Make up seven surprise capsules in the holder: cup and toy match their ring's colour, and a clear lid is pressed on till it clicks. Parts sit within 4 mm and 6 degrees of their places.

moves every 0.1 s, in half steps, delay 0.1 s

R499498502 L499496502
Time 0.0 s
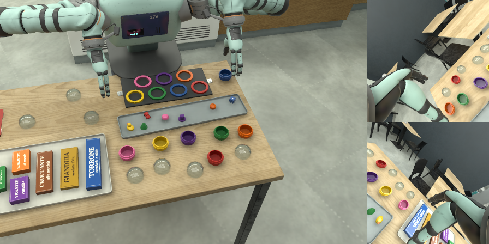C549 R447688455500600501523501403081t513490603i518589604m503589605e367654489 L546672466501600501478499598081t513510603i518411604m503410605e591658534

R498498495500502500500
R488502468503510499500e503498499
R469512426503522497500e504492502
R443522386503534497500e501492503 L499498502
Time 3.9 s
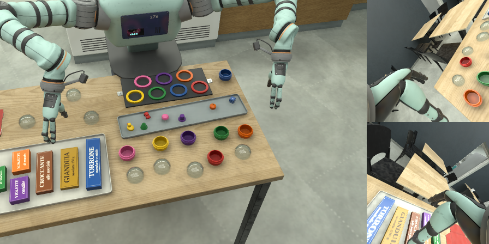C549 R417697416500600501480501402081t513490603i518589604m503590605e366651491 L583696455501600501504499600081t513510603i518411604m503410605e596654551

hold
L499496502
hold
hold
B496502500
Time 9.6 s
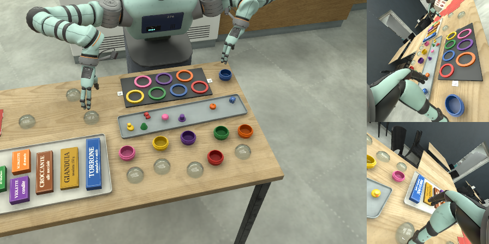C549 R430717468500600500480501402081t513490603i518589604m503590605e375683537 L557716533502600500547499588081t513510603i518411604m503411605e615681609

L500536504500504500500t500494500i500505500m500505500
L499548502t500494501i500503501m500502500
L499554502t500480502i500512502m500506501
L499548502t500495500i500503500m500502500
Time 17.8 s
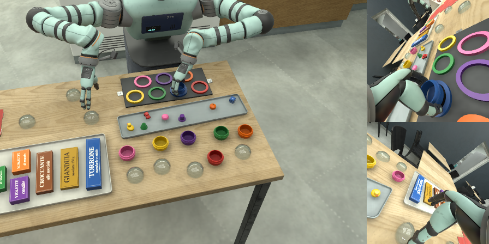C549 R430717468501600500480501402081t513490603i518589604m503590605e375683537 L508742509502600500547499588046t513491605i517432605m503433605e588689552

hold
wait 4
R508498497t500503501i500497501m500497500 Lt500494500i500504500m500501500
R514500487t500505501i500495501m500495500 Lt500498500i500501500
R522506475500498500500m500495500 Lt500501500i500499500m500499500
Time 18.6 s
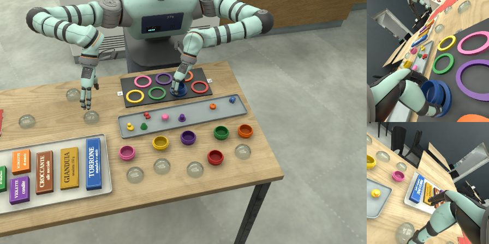C549 R430717467501600500480501402081t513490603i518588604m503589605e375683536 L508742509502600500547499588046t513491605i517432606m503433605e588689552

R530510465t500505500i500495500m500495500 Lt500501500i500499500m500498500
R542516453500498500500t500506501i500497501m500498500 L502490501t500502500i500498500m500497500
R550520439500496500500t500519501i500488501m500494500 L502478501t500502500i500497500m500497500
R555522432498496499500t500504501i500497500m500498500 L501460503t500506500i500494500m500492500
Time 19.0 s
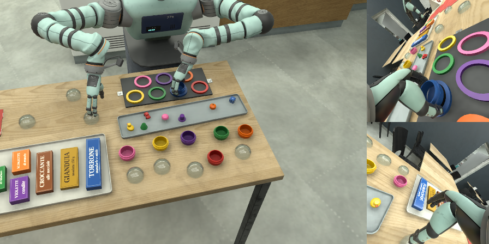C549 R437720459501600501481501402073t513497605i518582606m503583605e382685529 L508741509502600500547499588050t513493605i517430606m503431605e588689552

R558522431498496499500t500512500i500492500m500495500 L503442503500498500500t500510500i500490500m500488500
R561522430497496501500t500491499i500506499m500501500 L514424502500492500500t500508500
R561524430496496500500 L530414502500490500500t500504500m500495500
R556526437496496500500 L554424502500488500500
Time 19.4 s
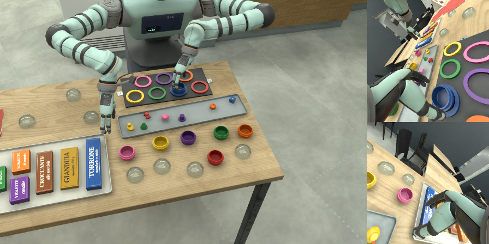C549 R450725443501600502484502401057t513507606i518575606m504579605e398689517 L509730508502600500545499590069t513502605i517420606m503420605e589682555

R549528443498496499500 L578440501500486500500
R539528456 L592460503500488500500
R529526469496498500500 L600480502500488500500
R516518483 L602492501501486498500
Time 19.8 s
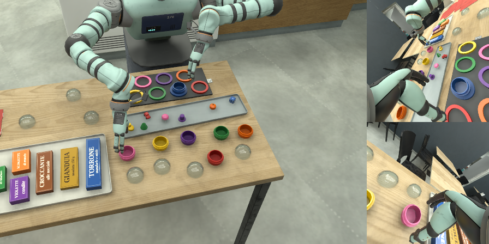C549 R461732430501600502486502401070t513498605i518581605m503581605e415694511 L525717509501600500536500593071t513503605i517419606m503419605e598677566

R507512494 L602496501501486498500
L600496500501486498500
L600498500501488498500
L603498499500488500500
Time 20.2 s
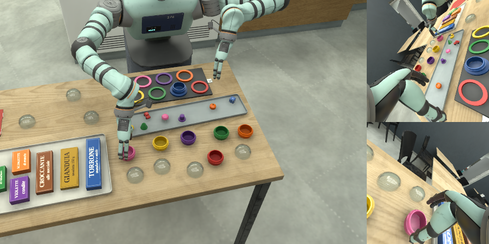C549 R463735427501600501487501401070t513498605i518581605m503581605e418696510 L548716508501600501526499597071t513503605i517419606m503419605e608680581

L602496501500486500500
L602496501499486497500
L598496499499486497500
R499498502 L594498499501488498500
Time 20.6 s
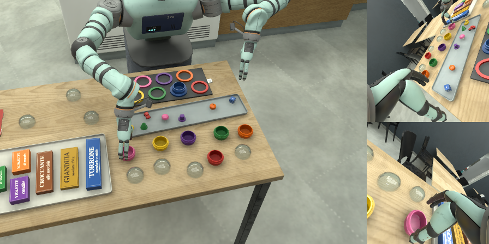C549 R463735427501600500487500401070t513498605i518581605m503581605e418696510 L571716508501600500517499599071t513503605i517419606m503419605e613682594

L585498500501490498500
L565498500500490500500
L548498499500492500500
L537496501
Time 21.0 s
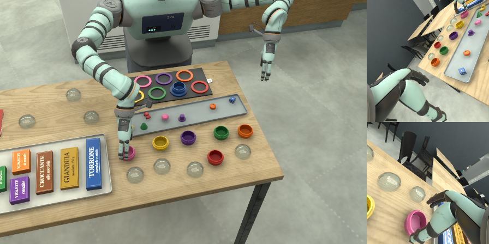C549 R463735427501600500487500401070t513498605i518581605m503581605e418696510 L588716508501600501509499600071t513503605i517419606m503419605e615683600

L528496501499496497500
L514496502
hold
hold
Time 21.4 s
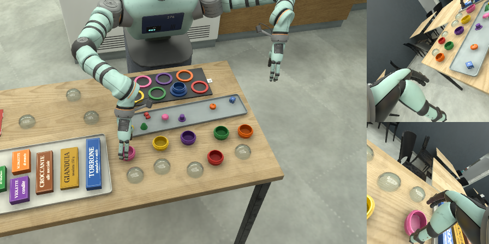C549 R463735427501600500487500401070t513498605i518581605m503581605e418696510 L596716508502600501505499600071t513503605i517419606m503419605e615684602

hold
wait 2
R496496505 L494496499
hold
hold
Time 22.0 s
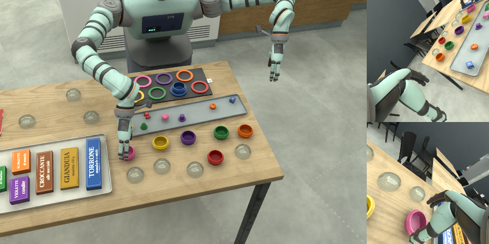C549 R463735427501600500487500401070t513498605i518581605m503581605e418696510 L596716508502600501505499600071t513503605i517419606m503419605e615684601

hold
R493504506
R490510509
R491522505
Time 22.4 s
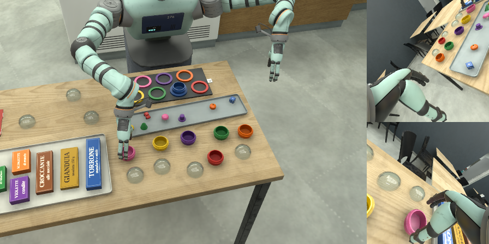C549 R463736428501600500487500401070t513498605i518581605m503581605e417696510 L596716508502600501505499600071t513503605i517419606m503419605e615684601

R495532502
R497530503
R497524503
R498514504
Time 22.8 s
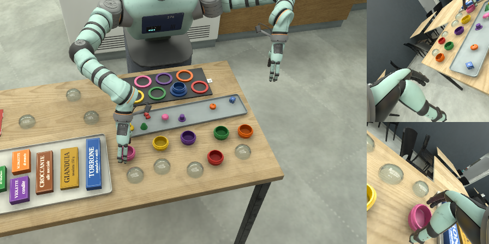C549 R462743428501600500487500401070t513498605i518581605m503581605e416700510 L596716508502600501505499600071t513503605i517419606m503419605e615684601

R498506504
R498502504
hold
hold
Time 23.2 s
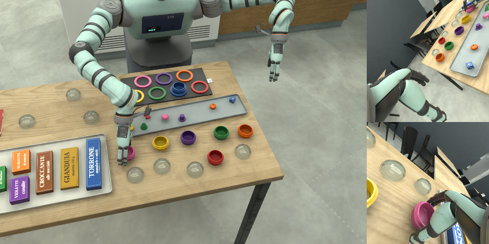C549 R461745428501600500487500401070t513498605i518581605m503581605e415701510 L596716508502600501505499600071t513503605i517419606m503419605e615684601

hold
Rt500504500i500495500m500494500
Rt500510500i500489500m500489500
Rt500511500i500489500m500488500
Rt500510500i500489500m500488500
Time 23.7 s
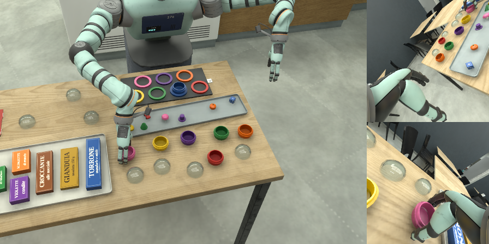C549 R461745428501600500487500401056t513504605i518573605m504573605e415701510 L596716508502600501505499600071t513503605i517419606m503419605e615684601

Rt500510500i500489500m500490500
Rt500497500i500501500m500498500
R499492502t500503500i500500499m500501500
R499484502t500508499i500497499m500500499
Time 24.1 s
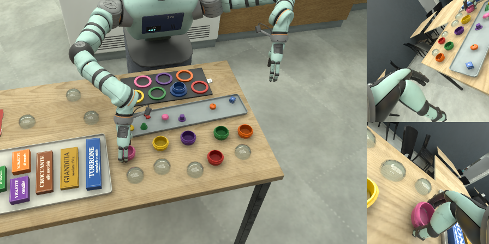C549 R461745428501600500487500401049t513506605i518569606m503566606e415701510 L596716508502600501505499600071t513503605i517419606m503419605e615684601

R498470506t500509499
R499454508500502500500t500508499i500494500m500496499
R501448527500508500500t501508500i500493500
R504454556500514500500m500495500
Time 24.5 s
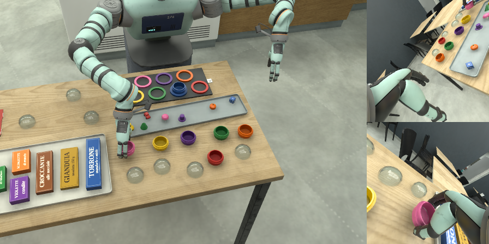C549 R462738429501600500486500401046t513509604i518569605m503567605e415698510 L596716508502600501505499600071t513503605i517419606m503419605e615684601

R504464580502516501500
R506476596503518499500e466480514
R506488601503518499500
R506496601502518501500
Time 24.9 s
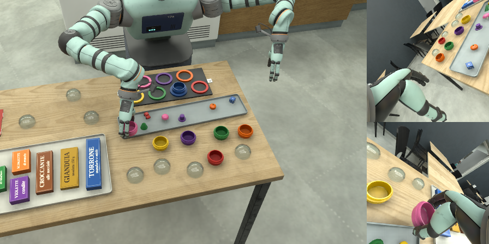C549 R463732445501600500475500403046t513508605i518568605m503565606e407691513 L596716508502600501505499600071t513503605i517419606m503419605e615684601

R508498602502518501500
R509498604502520501500
R508498606504520502500e499470508
R507496605504518500500e506468507 Le498496495
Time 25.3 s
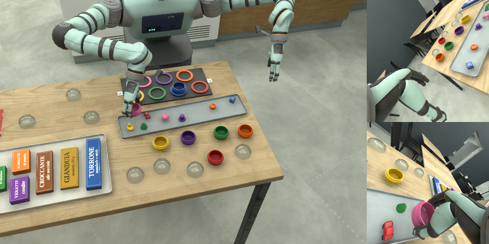C549 R465732470501600499460500408046t513508605i518568605m503565606e402686516 L596716508502600501505499600071t513503605i517419606m503419605e615684601

R507496604503518499500e511470505
R509496604502520501500e522466505
R509498604504520502500e532468501
R510498602504518502500e536464503
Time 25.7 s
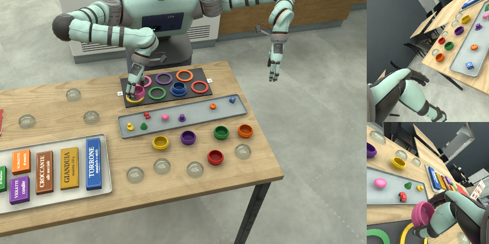C549 R466732490501600499449500414045t513508605i518568605m503565606e404678518 L596716508502600501505499600071t513503605i517419606m503419605e615683601

R508500597502518501500e539472500
R506500592502518501500e542476499
R504502580503514499500e538486497
R505506563502512501500
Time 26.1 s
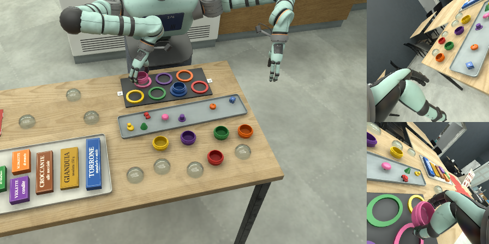C549 R469732513501600499437500423045t513508605i518568605m503565606e412671519 L596716508502600501505499600071t513503605i517419606m503419605e615683601

R502510540504508502500
R501512518
R499512506503502499500
hold
